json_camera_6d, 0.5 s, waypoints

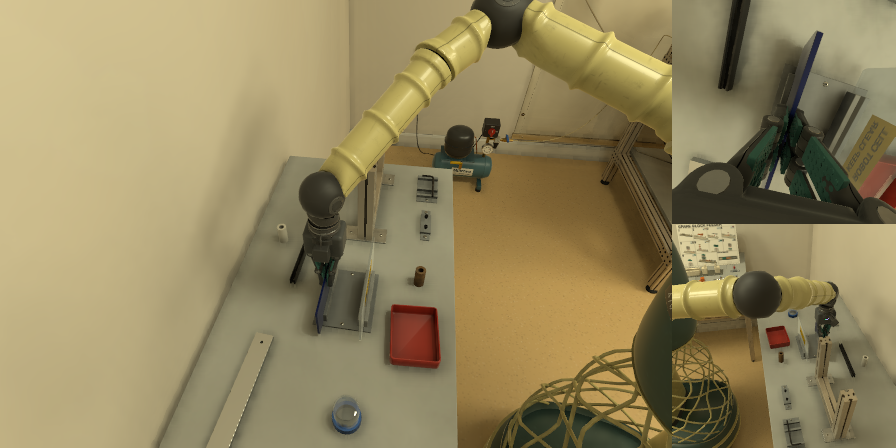R -18 110 919, 3 71 71, 98 11 -15, 4. Base. Camera 799, -3 -71 -71
{"arm": {"position": [-0.018, 0.110, 0.919], "rotation": [0.181, -0.698, 0.693, 0.983, 0.106, -0.151], "gripper": 0.004}, "base": [0.000, 0.000, 0.000]}

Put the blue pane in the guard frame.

{"arm": {"position": [-0.019, 0.000, 0.828], "rotation": [0.181, -0.697, 0.694, 0.983, 0.107, -0.149], "gripper": 0.000}, "base": [0.000, 0.000, 0.000]}
